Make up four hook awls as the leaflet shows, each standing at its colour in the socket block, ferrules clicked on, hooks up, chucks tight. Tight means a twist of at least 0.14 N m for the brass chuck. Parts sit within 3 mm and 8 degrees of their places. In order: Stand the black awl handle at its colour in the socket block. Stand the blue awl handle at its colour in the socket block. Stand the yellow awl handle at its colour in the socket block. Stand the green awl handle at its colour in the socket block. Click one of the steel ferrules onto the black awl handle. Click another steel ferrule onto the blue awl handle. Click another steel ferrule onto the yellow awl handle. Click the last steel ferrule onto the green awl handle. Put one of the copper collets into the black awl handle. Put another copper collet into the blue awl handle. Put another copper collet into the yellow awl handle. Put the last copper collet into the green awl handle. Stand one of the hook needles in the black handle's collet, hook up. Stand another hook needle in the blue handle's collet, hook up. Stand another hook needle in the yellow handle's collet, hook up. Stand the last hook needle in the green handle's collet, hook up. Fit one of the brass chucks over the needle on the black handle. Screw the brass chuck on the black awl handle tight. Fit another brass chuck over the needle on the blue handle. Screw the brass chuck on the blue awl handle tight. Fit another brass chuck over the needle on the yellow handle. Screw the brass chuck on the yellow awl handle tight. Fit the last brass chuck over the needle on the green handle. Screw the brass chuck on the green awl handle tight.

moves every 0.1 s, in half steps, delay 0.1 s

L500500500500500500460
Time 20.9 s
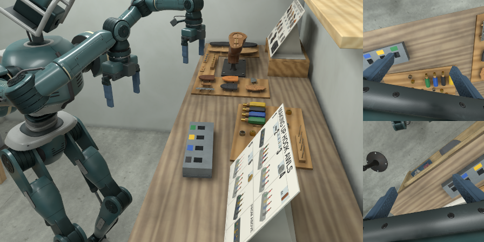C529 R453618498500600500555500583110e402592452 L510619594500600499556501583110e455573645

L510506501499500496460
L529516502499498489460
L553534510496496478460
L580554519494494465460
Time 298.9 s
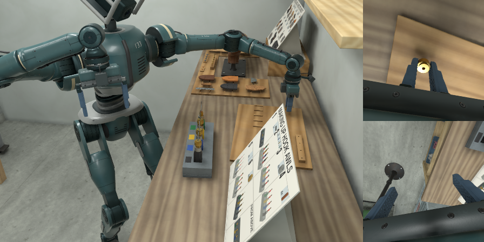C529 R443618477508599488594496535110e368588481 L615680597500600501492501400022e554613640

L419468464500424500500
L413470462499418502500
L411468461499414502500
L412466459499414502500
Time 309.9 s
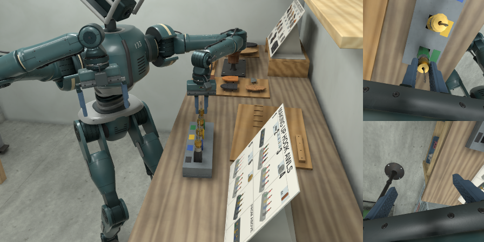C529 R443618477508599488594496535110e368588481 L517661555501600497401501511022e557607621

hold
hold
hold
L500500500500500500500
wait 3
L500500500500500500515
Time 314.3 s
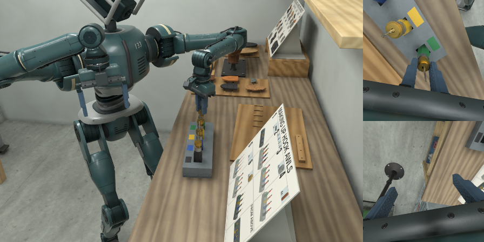C529 R443618477508599488594496535110e368588481 L517661556501600500442500581023e557605619

L500500500500560500500e500494500
L500500500500596500500
L500500500500612500500
L500500500500614500500
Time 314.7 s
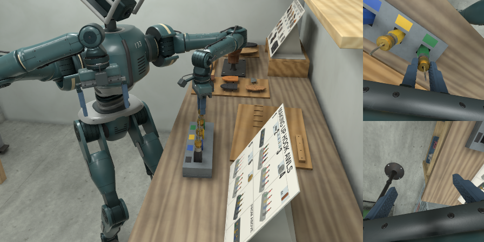C529 R443618477508599488594496535110e368587481 L517661556501600500485500599022e557605619

L500500500499614502500
L500500500501614502500e499498498
L498500499502614501500
L498500499500614500500
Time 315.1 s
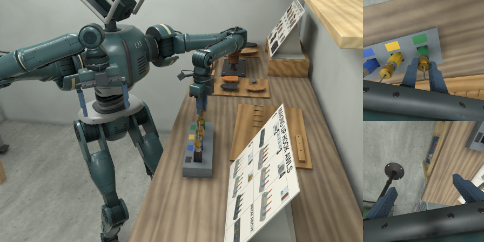C529 R443618477508599488594496535110e368588481 L517661556500600500563500578022e557606619

L500500500500614500500
L499502502501614502500e500502500
L499502502502614501500
L499502502500612500500
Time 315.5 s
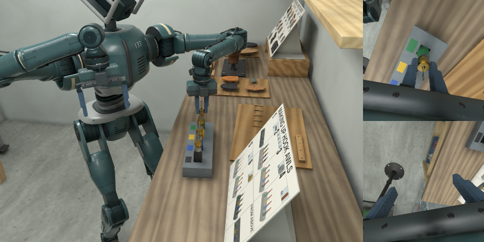C529 R443618477508599488594496535110e368587481 L517661555500600500600501507022e557606619

L499502502500614500500
L499502502502614501500e500496500
L499502502502614501500
L499502502502614501500
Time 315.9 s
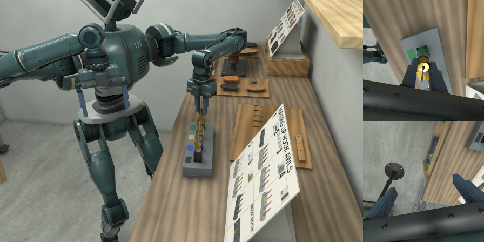C529 R443618477508599488594496535110e368587481 L517661555500600500573500432022e557607619

L499502502502614501500
L500502500502616501500
L500502500502614501500e501500498
L500502500502614501500
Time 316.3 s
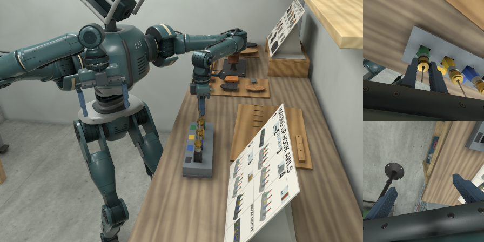C529 R443618477508599488594496535110e368588481 L517661555500600500500500400022e557607619

L500502500500614500500
L500502500500614500500
L500502500500614500500e499498498
L500502500502614501500
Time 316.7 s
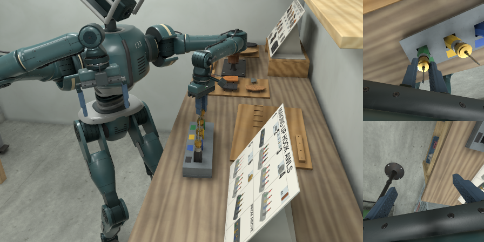C529 R443618477508599488594496535110e368588481 L517661555500600500427500432022e557608619

L500502500502614501500
L502502501500616500500
L502502501500616500500e501500504
L502500499500596500500
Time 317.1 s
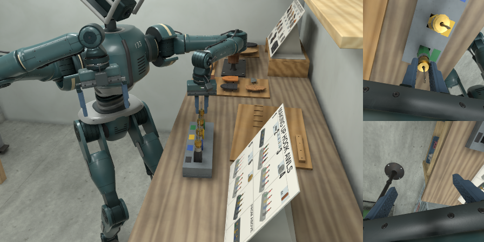C529 R443618477508599488594496535110e368588481 L517661555501600500400501508022e557608619

L502500499500554500500
L501500498500518500500
hold
hold
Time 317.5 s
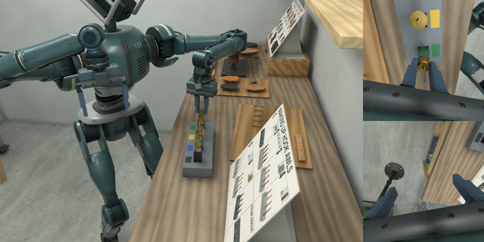C529 R443618477508599488594496535110e368588481 L517661555500600500409500541022e557608619

hold
L500500500500500500515
L500500500500500500512
hold
hold
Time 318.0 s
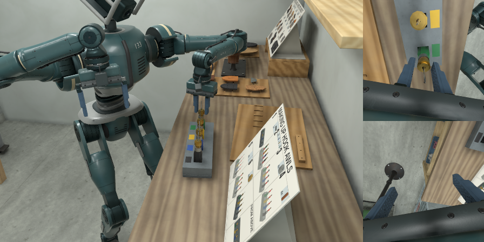C529 R443618477508599488594496535110e368588481 L517661555500600500409500541034e557608619

L500502500500496500500
L500502500500462500500
L500500500500420500500
L500498500501394498500
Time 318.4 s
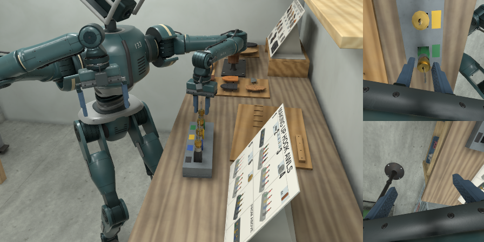C529 R443618477508599488594496535110e368588481 L517661555500600500405500532034e557608619

L500500500501388498500e499492496
L498500499500386500500
L500500500500386500500
L500502500500386500500
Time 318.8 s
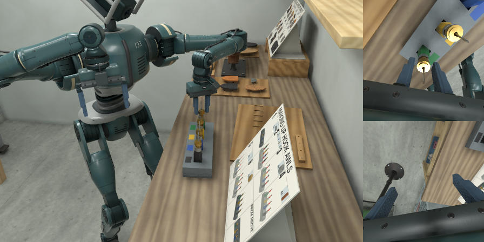C529 R443618477508599488594496535110e368587481 L517661555501600501411501455034e557607618

L500500500500386500500e499494502
L500500500500386500500
L500498500500386500500
L500500500500386500500
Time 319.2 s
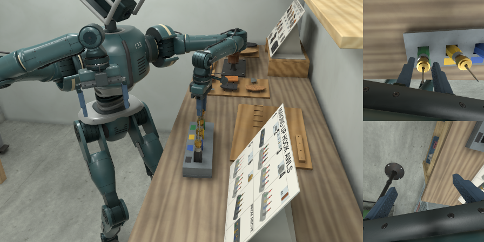C529 R443618477508599488594496535110e368588481 L517661555500600501472501404034e557607619

L502500501501386498500
L500500500501386498500e501494498
L500500500500386500500
L499500502500388500500
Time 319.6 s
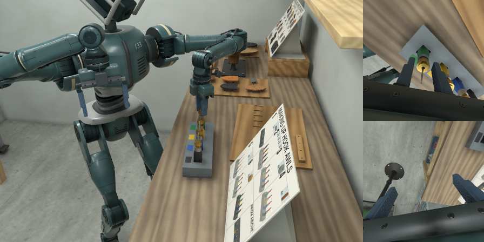C529 R443618477508599488594496535110e368588481 L517661555500600501552501414034e557607619

L499502502500388500500
L498500499500386500500e501494502
L500500500500386500500
L500498500500386500500
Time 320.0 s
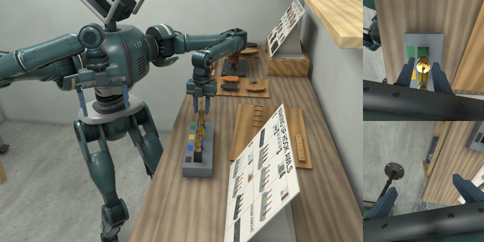C529 R443618477508599488594496535110e368588481 L517661556500600500598500479034e557607619

L500500500500386500500
L500500500500386500500e500496500
L500502500500386500500
L500500500500386500500
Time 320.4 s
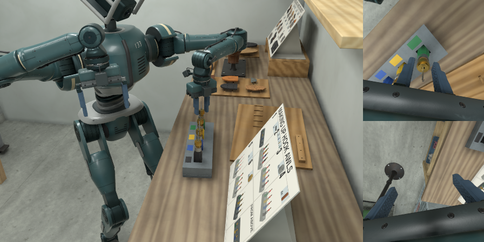C529 R443618477508599488594496535110e368587481 L517661556500600500582500557034e557606619

L500500500500386500500e499492502
L500500500500386500500
L500500500500386500500
L500500500500386500500
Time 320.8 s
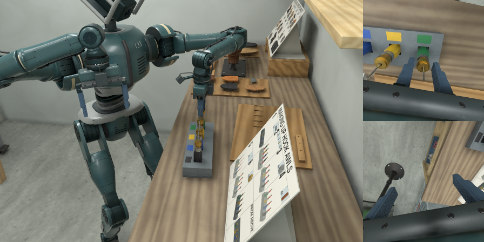C529 R443618477508599488594496535110e368588481 L517661556500600500513500599034e557605619

L501500498501390498478
L499500498501422498500
hold
L500502500498494499500
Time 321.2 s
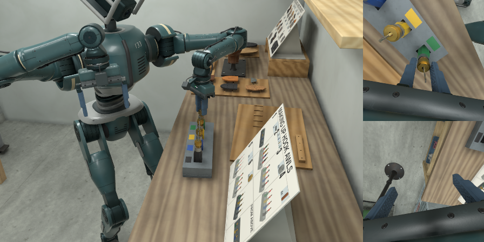C529 R443618477508599488594496535110e368588481 L517661555501600500444500583024e557605618

L500502500498502499500
L500502500500536500500e500498500
L502502501500582500500
L502502501500608500500
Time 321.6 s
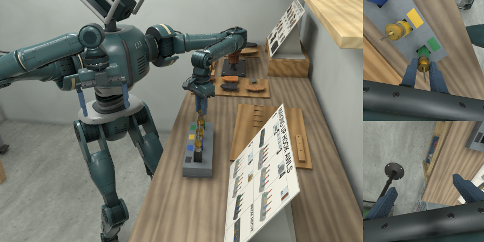C529 R443618477508599488594496535110e368587481 L517661555501600500449501586023e557605618

L502500501500614500500e499500502
L500500500502614501500
L500500500502614501500
L500500500500614500500
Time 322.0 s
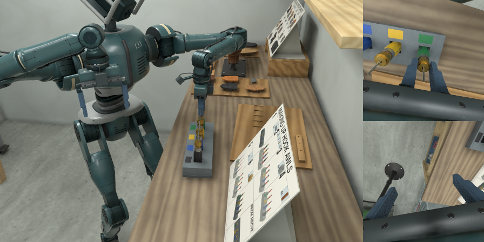C529 R443618477508599488594496535110e368588481 L517661555500600500526500597022e557605619

L499500502499614502500e500498506
L499500502500614500500
L500500500502614501500
L500500500502614501500
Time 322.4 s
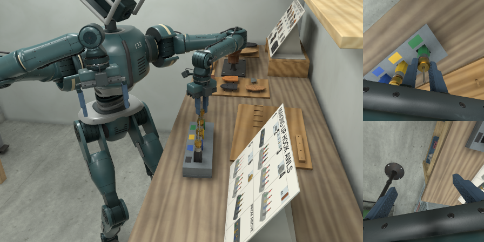C529 R443618477508599488594496535110e368588481 L517661555500600499588501547022e557606619

L500500500500614500500e500498500
L500500500500614500500
L500500500500614500500
L500500500500614500500
